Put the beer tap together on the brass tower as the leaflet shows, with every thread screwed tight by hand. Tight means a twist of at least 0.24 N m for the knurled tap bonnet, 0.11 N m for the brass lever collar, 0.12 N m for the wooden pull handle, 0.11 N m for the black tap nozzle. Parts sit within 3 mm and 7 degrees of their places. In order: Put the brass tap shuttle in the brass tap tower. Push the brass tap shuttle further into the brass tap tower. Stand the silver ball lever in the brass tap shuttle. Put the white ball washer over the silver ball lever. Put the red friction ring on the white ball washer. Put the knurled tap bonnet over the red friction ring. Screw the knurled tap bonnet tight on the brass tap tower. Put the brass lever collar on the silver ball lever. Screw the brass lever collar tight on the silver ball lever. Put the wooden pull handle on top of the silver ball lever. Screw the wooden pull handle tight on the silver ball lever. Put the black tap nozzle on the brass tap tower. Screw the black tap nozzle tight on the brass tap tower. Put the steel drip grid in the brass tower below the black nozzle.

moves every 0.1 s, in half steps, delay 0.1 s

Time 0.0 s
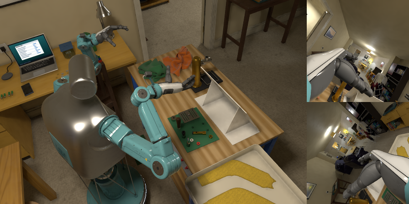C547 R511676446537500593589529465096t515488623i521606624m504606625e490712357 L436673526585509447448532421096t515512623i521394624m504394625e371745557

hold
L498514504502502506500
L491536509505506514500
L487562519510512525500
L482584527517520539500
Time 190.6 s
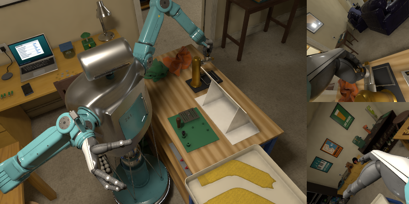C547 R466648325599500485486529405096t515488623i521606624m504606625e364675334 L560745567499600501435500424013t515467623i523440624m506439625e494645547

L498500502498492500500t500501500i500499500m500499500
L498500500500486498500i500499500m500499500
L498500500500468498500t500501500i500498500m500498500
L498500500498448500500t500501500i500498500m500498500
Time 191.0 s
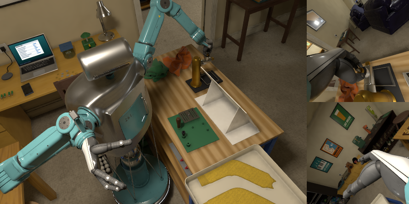C547 R466648325599500485486529405096t515488623i521606624m504606625e364675334 L560745567500600501441501419017t515469624i524438625m506437625e494645547

L500500500498422500500t500504500i500495500m500495500
L502502498500402500500t500507500i500493500m500494500
L502502498500392500500
L500502498500390500500i500496501
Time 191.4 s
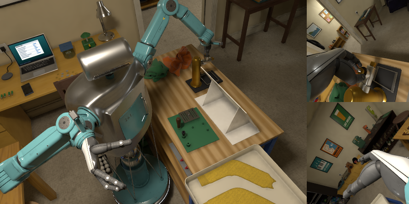C547 R466648325599500485486529405096t515488623i521606624m504606625e364675334 L560745567500600500498500400027t515474624i524433625m506432625e503648544

L500500500500390500500
L500500500500392502500t500500501
L500502500500392502500
L500502502500390500500
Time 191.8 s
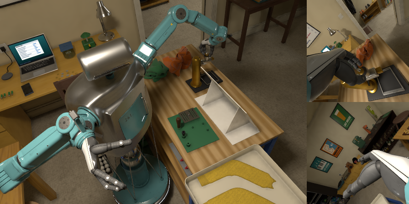C547 R466648325599500485486529405096t515488623i521606624m504606625e364675334 L561745567500600500571500429032t515477624i524430626m506430625e515659542

L502500502500390500500
L502500502500392500500
L500500502500392500500
L500500502500390500500
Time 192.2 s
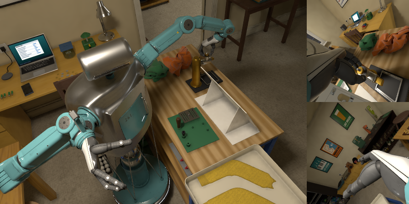C547 R466648325599500485486529405096t515488623i521606624m504606625e364675334 L561745567499600500600501503031t515476625i524430626m506430625e523675541

L500500504500390500500
L500500504502394498500
L500498502502406498500
L498498500500420500500e463470537
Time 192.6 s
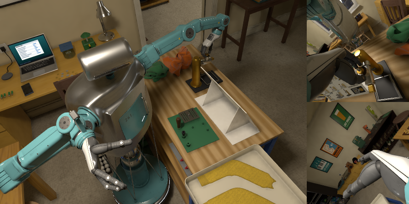C547 R466648325599500485486529405096t515488623i521606624m504606625e364675334 L561745568500600501568500573031t515476625i524430626m506430625e524689545

L498500500500426500500e465454534
L500502500500428500500e460446529
L500500500500428500500
L498500500500428500500e457438519
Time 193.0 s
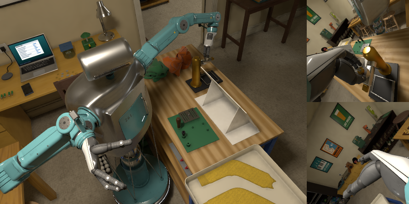C547 R466648325599500485486529405096t515488623i521606624m504606625e364675334 L561745568499600500520500598031t515476625i524430626m506430625e516681552

L498500500500416498500
L498498502500404500500
L496498504500418500500
L496500504500446500500
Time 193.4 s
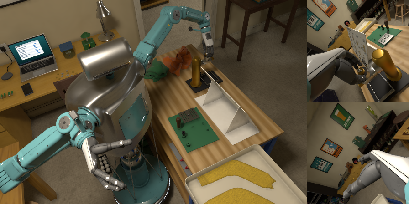C547 R466648325599500485486529405096t515488623i521606624m504606625e364675334 L560745568499600500458500591031t515476625i524430626m506430625e506666555

L498500502500474500500
L500500500502492500500
hold
hold
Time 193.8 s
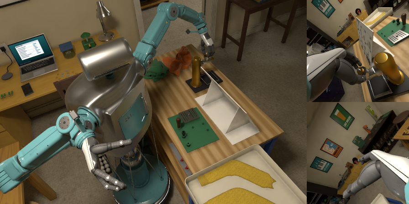C547 R466648325599500485486529405096t515488623i521606624m504606625e364675334 L560745568499600500443499582031t515476625i524430626m506430625e502660554

hold
Lt500494500i500506500m500504501
L502500500t500488500i500511500m500510501
Lt500488500i500512500m500512500
L500500500500506500500t500494498i500503499m500503498
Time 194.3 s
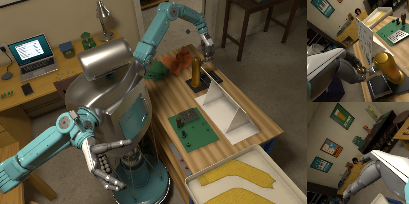C547 R466648325599500485486529405096t515488623i521606624m504606625e364675334 L560745568499600501443499582022t515472625i524435626m506434626e502660554

L500500500498522500500t501487495i499506497m500504497
L500500500498542500500t502480492i498509496m500506496
L502500498500570500500t502479493i498511497m500508497
L504498498500592500500t502480493i498511497
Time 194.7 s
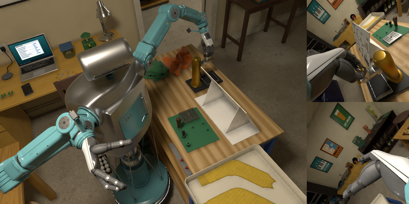C547 R466648325599500485486529405096t515488623i521606624m504606625e364675334 L560745568500600500457500590013t516467624i524438625m506439624e504664555

L502498498500590500500
L500500500500576500500i498510496
L500498500500566500500t500480492
L500498500500566500500
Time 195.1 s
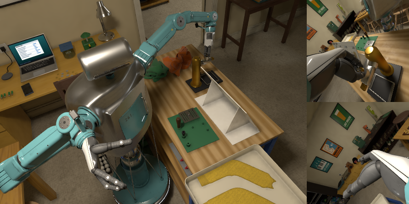C547 R466648325599500485486529405096t515488623i521606624m504606625e364675334 L560745568500600500517500599012t517466624i524438625m506440624e513679554

L500498500500568500500
L500498498500568500500
L500500498500570500500t499482493i498511496
L500500498500588502500
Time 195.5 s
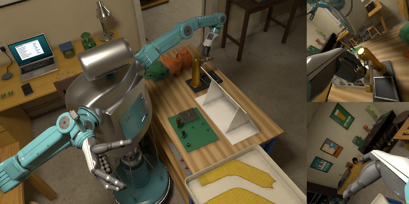C547 R466648325599500485486529405096t515488623i521606624m504606625e364674334 L561745568500600500562500579012t517465624i524438625m506439625e522688547

L500500498500604502500
L500500498500614500500
L500498498500616500500
L500498500500616500500
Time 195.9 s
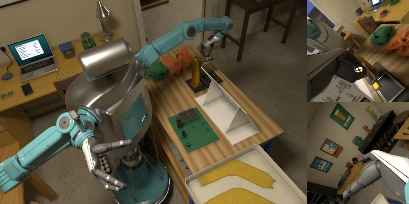C547 R466648325599500485486529405096t515488623i521606624m504606625e364674334 L561746568499600500598501519012t516466624i524438625m506439624e526680540

L498498500500616500500
L498498500500618498500
L498498500498614500500
L500498500498598500500
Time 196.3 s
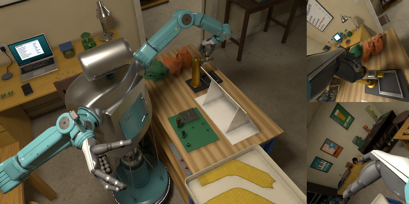C547 R466648324599500485486529405096t515488623i521606624m504606625e364674334 L561746567500600500578501438012t516466624i524439625m506439624e520661537

L500500502500576500500
L502500502500554498500t495481493m500505498
L502498502500536500500
L504498502500520500500
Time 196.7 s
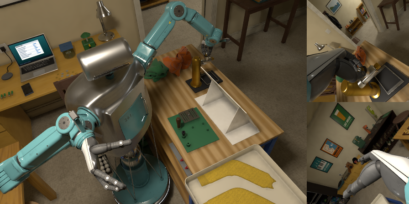C547 R466648324599500485486529405096t515488623i521606624m504606625e364675334 L560746567499600500531500405011t520466624i524438625m506441624e512652538

Lt492481492i498512496m501503498
hold
hold
L502500502500500498500t491478491i499513496m500507497
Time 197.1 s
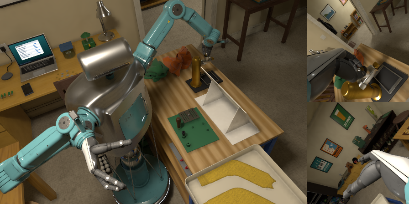C547 R466648325599500485486529405096t515488623i521606624m504606625e364675334 L560745567499600500522500402012t520465624i523438625m506440624e510650539

L500500500500504500500t493477490i499513495m500510496
L498500500500512500500t493476489
L498500500500522500500i498512496
L496498500500526500500t494476490i498509497
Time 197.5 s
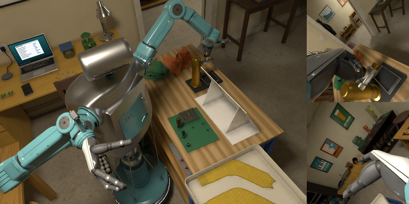C547 R466648325599500485486529405096t515488623i521606624m504606625e364675334 L561746567500600500518500402010t518465623i524441624m506438625e510650539

L496498500500524500500t493477490m500512495
L496500502500516500500
hold
hold
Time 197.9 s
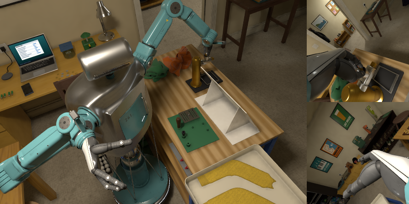C547 R466648325599500485486529405096t515488623i521606624m504606625e364675334 L561746567500600500502500400009t519464623i524442624m506438625e507648539

L496500502500496500500t496483494i498507498m500509497
L496500502500492500500t497494498i499502499m500503499
Lt500501500i500499500m500499500
L496500500500496500500t499501500i500499500
